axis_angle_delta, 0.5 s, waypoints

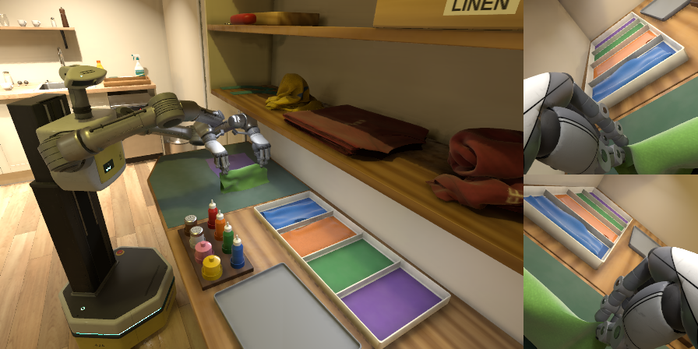R 600 55 104, 13 -17 -98, 57 -79 22, 0, tips 18 45 134, 25 60 136, 7 58 134, -11 47 60. L 773 152 104, 13 -18 -98, -59 77 -22, 0, tips 18 -47 134, 27 -60 137, 6 -51 133, -11 -47 61. Base. Camera 796 -1111 699, -2 89 -46, 100 3 2

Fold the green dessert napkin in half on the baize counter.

right position: 0.0 0.0 0.0; thumb: 0.1 1.5 -0.5; index: -0.2 -0.9 -0.3; middle: -0.1 -0.7 -0.3; ring: 0.0 -0.1 0.0
left position: 0.0 0.0 0.0; thumb: 0.1 -1.4 -0.6; index: -0.3 1.1 -0.5; middle: 0.0 0.4 -0.2; ring: 0.0 0.0 0.0
base: 0.0 0.0 0.0
